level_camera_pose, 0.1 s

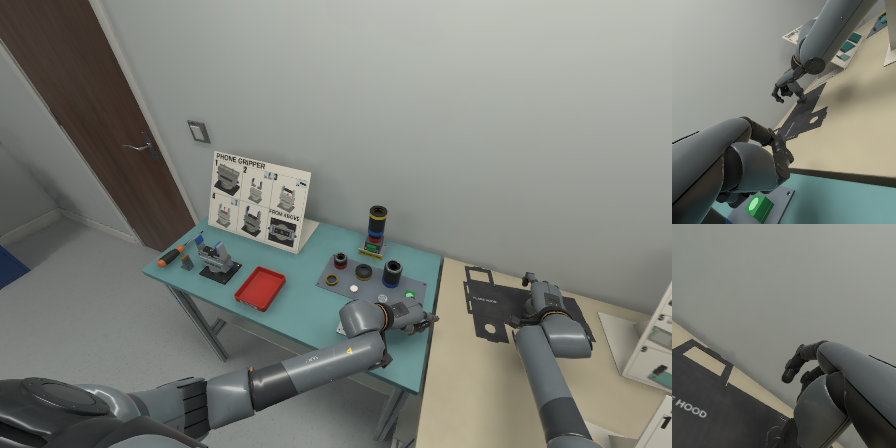R 564 679 441, 22 85 48, 34 -52 78, 33, tips 17 13 110, 27 80 112, 6 44 75, -13 40 66. L 210 673 344, 34 92 16, -84 38 -38, 0, tips 35 -77 95, 29 -106 123, 6 -40 65, -13 -37 59. Base. Camera 730, 0 66 75, 100 0 0
R641670360522585548534448578033t500500500i500500500m500500500r500500500 L553668336534592516416538462000t500500500i500500500m500500500r500500500 B500500500

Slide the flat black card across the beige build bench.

R640672361522585548534448578033r500500501 L553669336t501500500i500496498
